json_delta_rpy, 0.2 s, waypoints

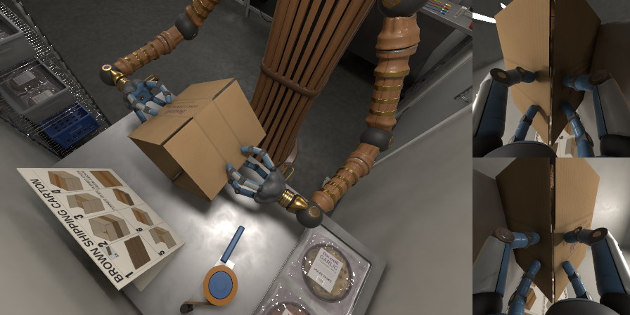R 609 -252 1045, 3 100 0, 71 -2 71, 75, tips 0 -45 178, 47 0 177, 0 49 177, -48 0 177. L 621 91 1046, -3 -100 0, -71 2 -71, 83, tips 0 45 178, 56 -1 178, 1 -57 178, -45 2 178. Base. Camera 904 208 1700, -41 -18 -89, -56 82 9

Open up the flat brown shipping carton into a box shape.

{"right": {"position": {"x": -0.1, "y": -0.6, "z": 8.1}, "rotation": {"roll": 0.3, "pitch": 1.2, "yaw": 0.0}, "grip": 0.31, "thumb": {"thumb_x": 0.0, "thumb_y": 1.4, "thumb_z": -1.1}, "index": {"index_x": -0.3, "index_y": -0.7, "index_z": -0.3}, "middle": {"middle_x": -0.1, "middle_y": -2.3, "middle_z": -0.7}, "ring": {"ring_x": 0.4, "ring_y": 0.0, "ring_z": -0.1}}, "left": {"position": {"x": 0.1, "y": -2.0, "z": 7.2}, "rotation": {"roll": -0.1, "pitch": 0.8, "yaw": 0.0}, "grip": 0.41, "thumb": {"thumb_x": 0.0, "thumb_y": -0.3, "thumb_z": 0.0}, "index": {"index_x": -1.6, "index_y": 0.4, "index_z": -0.2}, "middle": {"middle_x": -0.8, "middle_y": 2.4, "middle_z": -0.3}, "ring": {"ring_x": 3.6, "ring_y": -1.9, "ring_z": -1.0}}}
